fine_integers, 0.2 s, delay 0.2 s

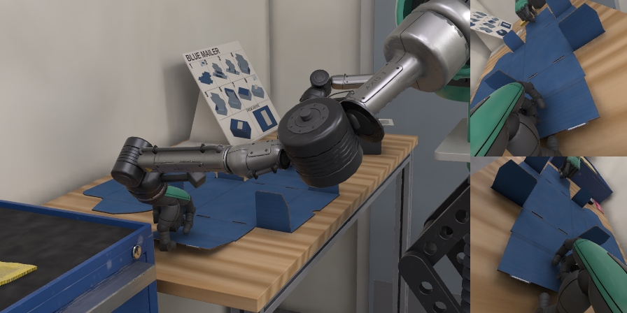R 460 -239 8, 2 7 -100, 22 97 8, 30, tips 16 16 107, 16 78 108, 6 43 74, -10 40 66, -22 39 60. L 483 287 5, 0 -8 -100, -12 99 -8, 29, tips 16 -17 107, 16 -78 108, 6 -43 74, -10 -40 66, -21 -39 60. Base. Camera -150 1273 484, 45 -86 -26, -89 -45 -3
46043,-23946,816,3522,31105,1199,2954,1558,1600,10685,1590,7771,10771,608,4338,7409,-992,3995,6613,-2158,3900,5965,48331,28707,476,1928,-31316,1222,2900,1577,-1665,10664,1619,-7793,10781,623,-4335,7429,-1006,-4018,6623,-2139,-3920,5985,0,0,0

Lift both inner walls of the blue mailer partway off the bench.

46165,-21664,273,3511,31091,1170,2942,1570,1627,10622,1573,7771,10765,609,4338,7418,-999,4008,6542,-2136,3900,5973,48164,26318,169,1933,-31339,1196,2971,1566,-1646,10657,1621,-7799,10781,623,-4321,7401,-1009,-4020,6643,-2106,-3955,5975,-7,2,0
